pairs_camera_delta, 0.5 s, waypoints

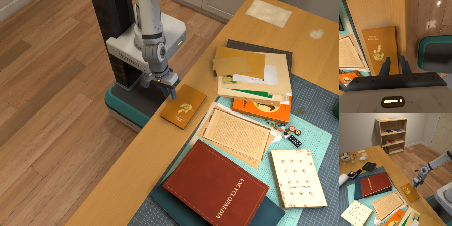R 3 -76 1066, 26 62 74, -79 -31 53, 28. Camera 937, 0 -49 -87

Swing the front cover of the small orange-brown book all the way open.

position x=+3 y=+2 z=+4
